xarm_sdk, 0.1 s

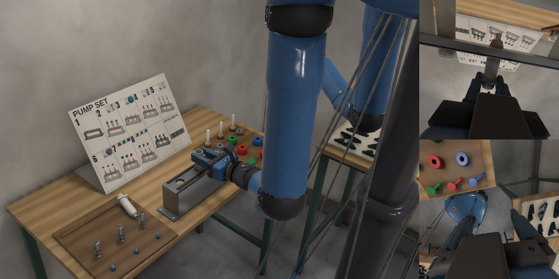R 300 -350 981, 0 0 -100, 0 -100 0, 94. L 427 81 962, 100 0 -7, 0 100 0, 33. Base. Camera -261 859 1710, 53 -64 -55, -76 -65 2
right.set_servo_cartesian([300.4, -349.7, 981.4, 180.0, 0.0, 0.0])
right.set_gripper_position(850)
left.set_servo_cartesian([426.8, 81.2, 961.7, -177.8, 86.2, -177.8])
left.set_gripper_position(300)
base.move(0.0, 0.0, 0.0)

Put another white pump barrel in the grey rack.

right.set_servo_cartesian([300.1, -349.6, 981.5, 180.0, 0.0, 0.0])
left.set_servo_cartesian([425.8, 82.1, 956.5, -177.8, 85.9, -177.9])
left.set_gripper_position(230)
base.move(-0.1, -0.1, 0.0)
